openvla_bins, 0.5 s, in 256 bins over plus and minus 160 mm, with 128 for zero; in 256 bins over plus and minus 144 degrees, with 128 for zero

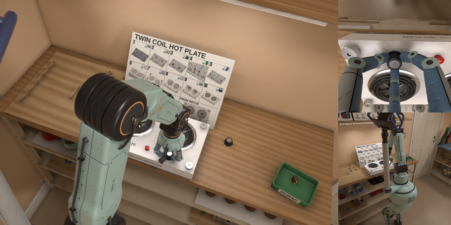R 2 150 1078, -5 59 81, -66 -63 42, 22, tips 0 -20 146, 17 10 146, -16 9 147. Base. Camera 1030, 5 -60 -80

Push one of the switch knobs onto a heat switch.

128 129 129 128 128 128 49 128 115 132 144 136 134 112 137 135 128 128 128
